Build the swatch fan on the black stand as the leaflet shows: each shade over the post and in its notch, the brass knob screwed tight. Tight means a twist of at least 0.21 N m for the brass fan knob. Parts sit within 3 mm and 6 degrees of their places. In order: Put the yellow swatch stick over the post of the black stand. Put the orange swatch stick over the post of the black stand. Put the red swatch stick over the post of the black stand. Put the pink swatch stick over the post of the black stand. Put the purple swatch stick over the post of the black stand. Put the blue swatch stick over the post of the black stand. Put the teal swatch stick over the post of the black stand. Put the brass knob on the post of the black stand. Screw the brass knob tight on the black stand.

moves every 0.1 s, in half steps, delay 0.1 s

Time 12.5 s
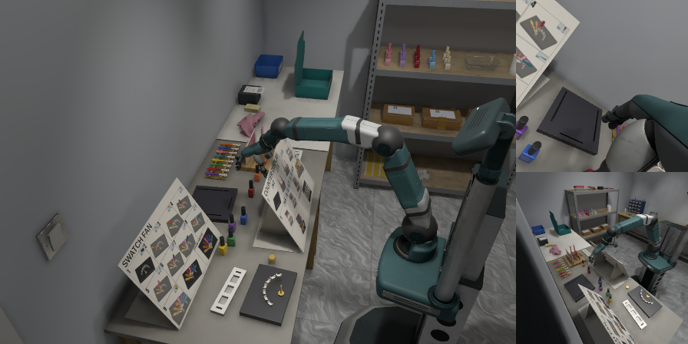C537 R487744573500600499410500544096t515488623i521606624m504606625e594683526

hold
R500498500
R500494500e500494500
R500488500e500486500
R500480500e500478500
R500474500e500472500
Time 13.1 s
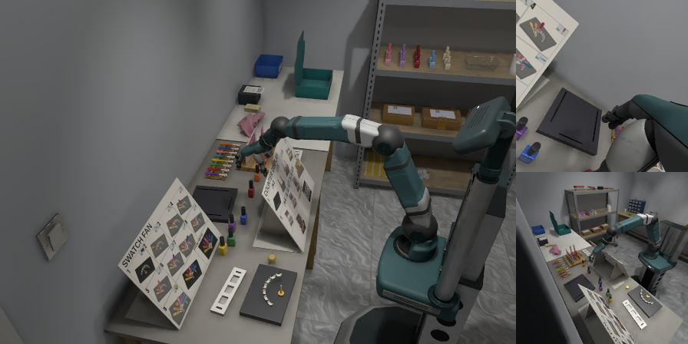C537 R487742573500600499410500544096t515488623i521606624m504606625e594681526

R500468500e500466500
R500462500e500462500
R500456500e500460500
R500450500e502458500
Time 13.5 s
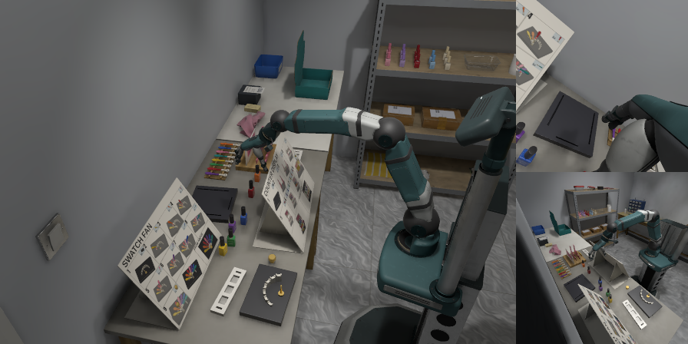C537 R487735573500600499410500544096t515488623i521606624m504606625e594674526

R500448500e502458500
R500454500e500458500
R500456500e500458500
R500458500e500458500
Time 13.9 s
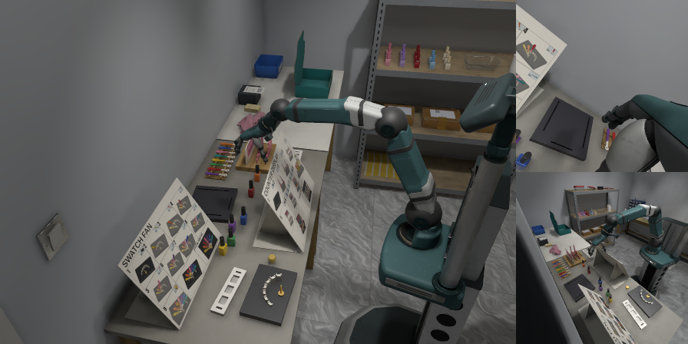C537 R487725573500600499410500544096t515488623i521606624m504606625e594665526

R500458502e500458500
R500458502e500458500
R500458500e500458500
R500460500e500458500
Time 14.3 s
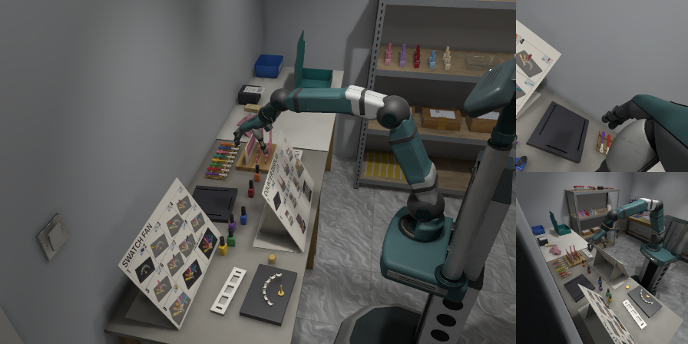C537 R487715573500600499410500544096t515488623i521606624m504606625e594656526

R500458500e500458500
R500460500e500458500
R500456500e500458500
R500458500e500458500
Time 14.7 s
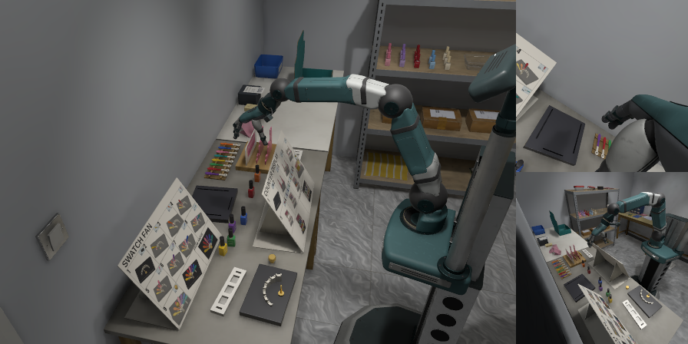C537 R487706573500600499410500544096t515488623i521606624m504606625e594647526

R500460500e500458500
R500458500e500458500
R500456500e500458500
R500458500e500458500
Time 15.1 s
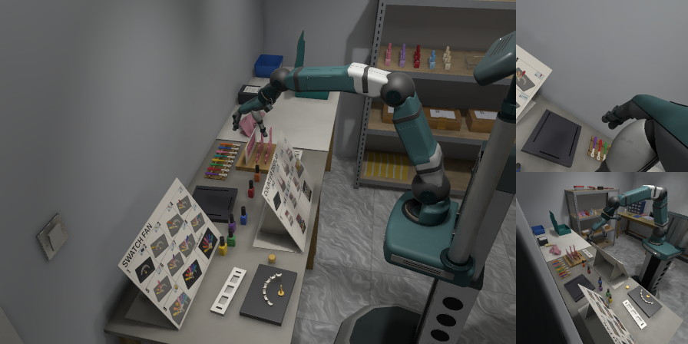C537 R487697573500600499410500544096t515488623i521606624m504606625e594638526

R500460500e500458500
R500458500e500458500
R500458500e500458500
R500458500e500458500
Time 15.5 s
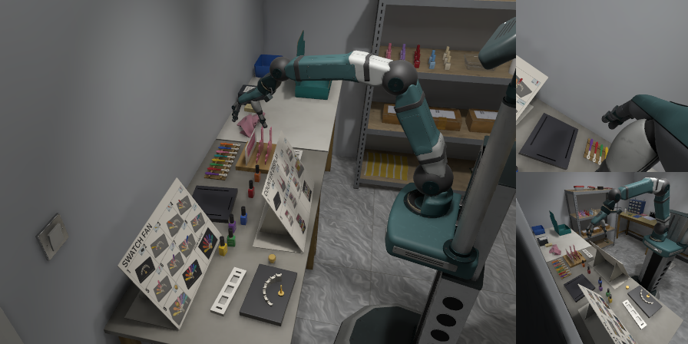C537 R487688573500600499410500544096t515488623i521606624m504606625e594629526

R500458500e500458500
R500458500e500458500
R500456500e500458500
R502460500e500458500
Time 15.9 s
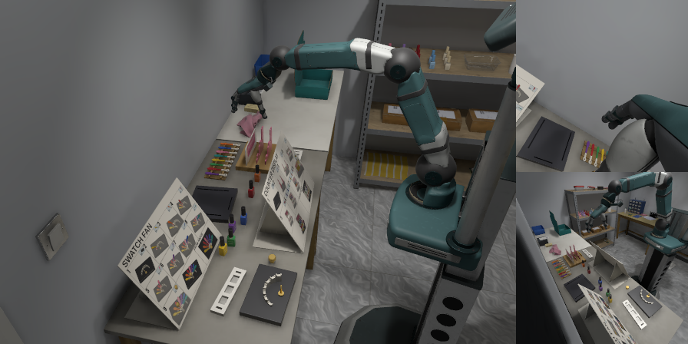C537 R487679573500600499410500544096t515488623i521606624m504606625e594620526

R502460500e500458500
R500458500e500458500
R500456502e500458500
R500458500e500458500
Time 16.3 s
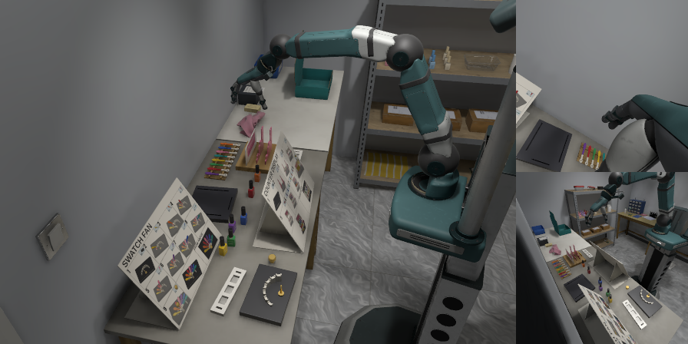C537 R487670573500600499410500544096t515488623i521606624m504606625e594611526

R500458500e500458500
R500460500e500458500
R500458500e500458500
R500458500e500458500
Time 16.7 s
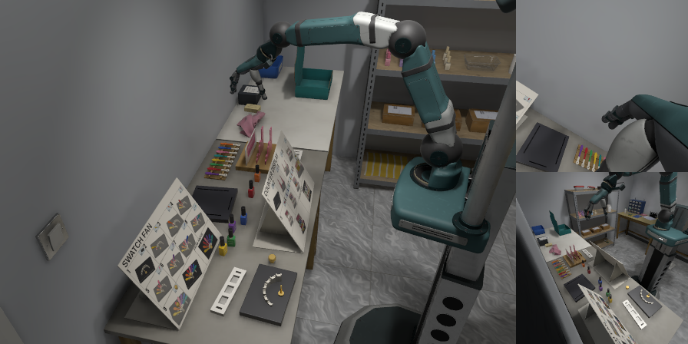C537 R487661573500600499410500544096t515488623i521606624m504606625e594602526

R500456500e500458500
R500458500e500458500
R500460500e500458500
R500464500e500458500
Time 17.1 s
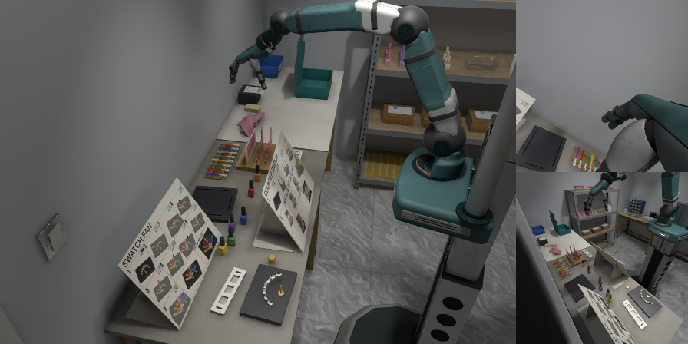C537 R487652573500600499410500544096t515488623i521606624m504606625e594593526

R500468500e500458500
R500474500e498466500
R500482500e500478500
R500490500e500488500
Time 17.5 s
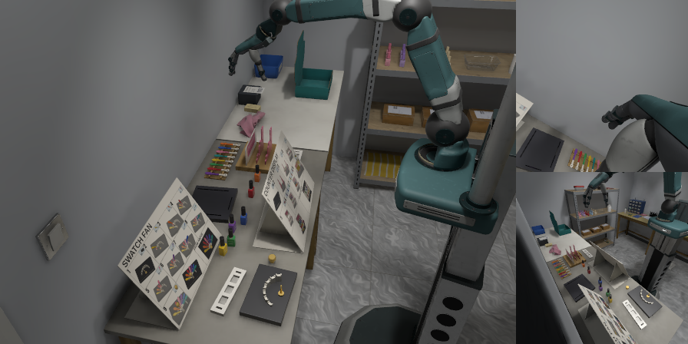C537 R487645573500600499410500544096t515488623i521606624m504606625e594584526

hold
hold
hold
hold
R523512517496510499500
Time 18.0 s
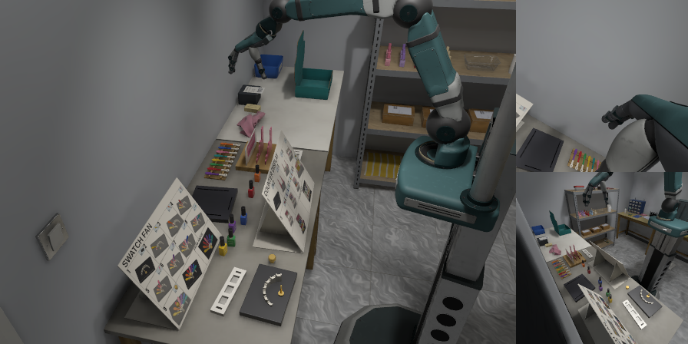C537 R487644573500600499410500544096t515488623i521606624m504606625e594583526

R546528539491520498500
R569540560486530495500
R587550574482538494500
R595558581482542494500
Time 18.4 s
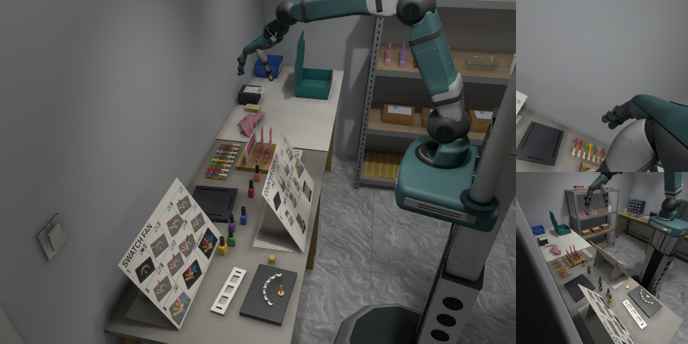C537 R495649580501600493417505556096t515488623i521606624m504606625e597582527

R597558580483544496500
R599558580483544496500
R599558582485544495500
R602560583485544495500
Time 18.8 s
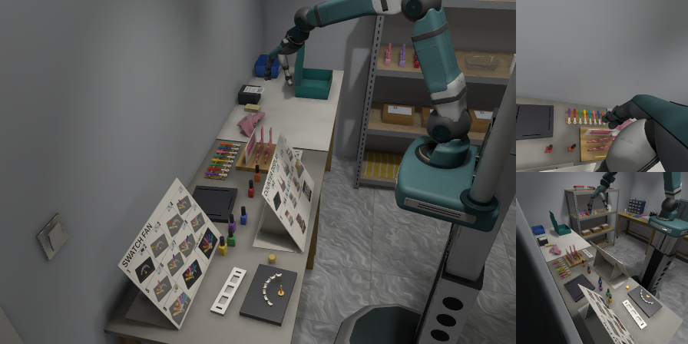C537 R515662595499598480439516578096t515488623i521606624m504606625e601581532

R601562581485544495500
R601560581485544495500
R603560581485544495500
R603560581485544497500
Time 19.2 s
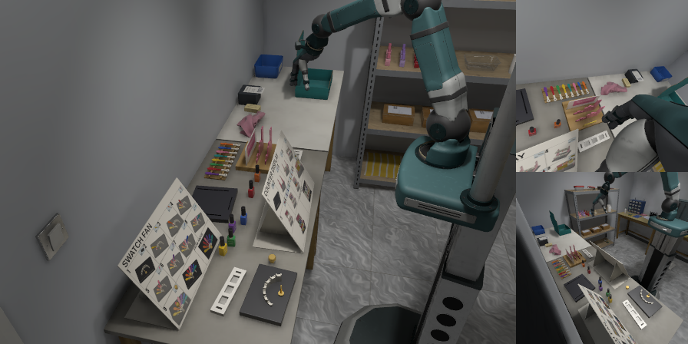C537 R536675611493595469468528591096t515488623i521606624m504606625e604583540

R601560581485544497500
R603560581485546497500
R605562580485546499500
R605562578485546499500
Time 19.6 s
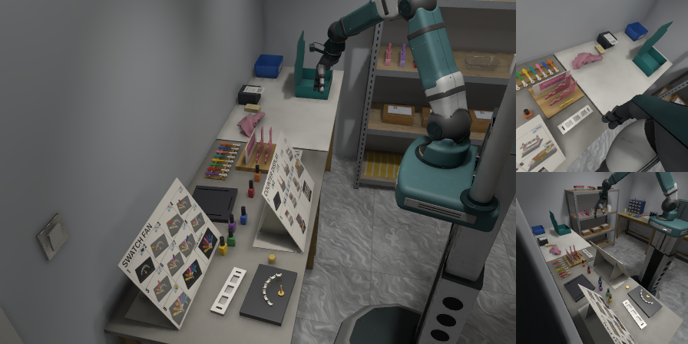C537 R556687627483591461500539592096t515488623i521606624m504606625e606588552

R603562579485544499500
R602562577485546499500
R600560575488544501500
R590552569490540500500
